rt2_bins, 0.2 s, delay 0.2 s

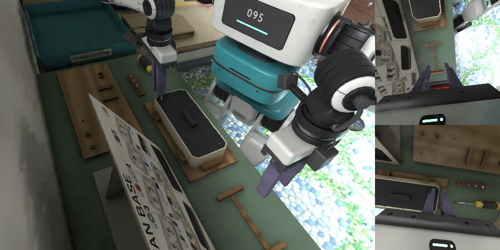R 351 -151 75, 0 0 -100, -33 -94 -1, 16. L 443 282 154, 0 0 -100, -94 33 0, 45. Base. Camera 765 288 583, -54 -40 -74, -67 74 9

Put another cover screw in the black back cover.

0 125 96 128 128 128 128 223 128 128 128 128 128 128 165 128 128 128
